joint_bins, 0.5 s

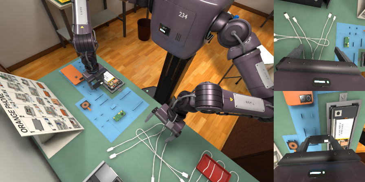R joints 98 45 -117 104 -68 0 57, 457 -211 51, 0 0 -100, -100 -2 0, 71. L joints 32 61 -31 126 -84 -29 134, 451 223 125, 40 -15 -91, -3 -99 15, 110. Torso joints 744. Base. Camera 676 269 719, -43 -35 -83, -69 72 6

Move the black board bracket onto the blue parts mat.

113 118 128 91 137 131 105 143 124 128 128 128 132 126 125 255 132 128 128 128
